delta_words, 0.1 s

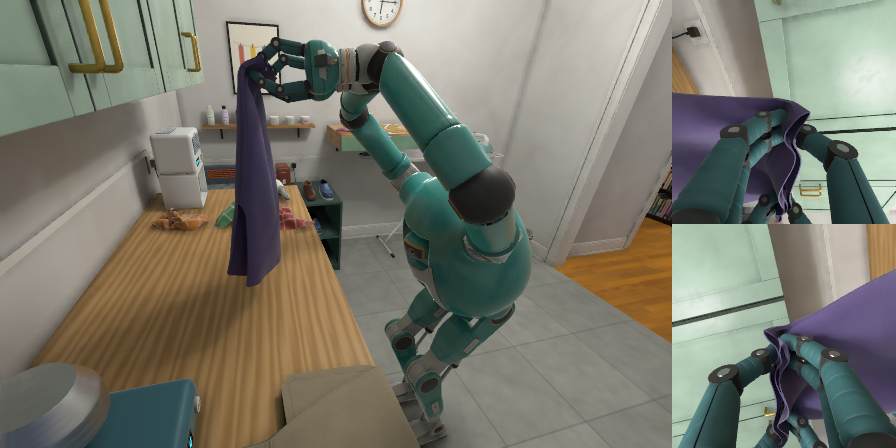R -148 21 738, -99 8 -7, 9 98 -16, 0, tips 0 -11 145, 12 3 147, -12 3 146. L -142 0 617, -99 8 -8, -9 -98 17, 0, tips 0 11 146, 12 -5 148, -12 -3 146. Base. Camera 1433, 1 44 90, 100 -3 0

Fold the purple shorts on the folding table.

R left 24 down 3 away 3 ccw 2 tipleft 1t500528483i500478487m500480488 L left 23 down 5 away 2 ccw 2 tipleft 1t500469481i500525486m500520488 B500500500
